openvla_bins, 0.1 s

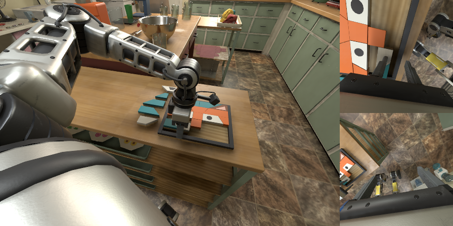R 460 1 163, 0 70 72, 78 45 -44, 110. L 40 57 473, -2 74 68, -25 65 -72, 47. Base. Head 39 46. Camera 431, 0 -70 -72

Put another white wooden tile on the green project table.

128 128 128 128 128 128 255 132 121 132 134 130 128 109 128 128 128 128 128
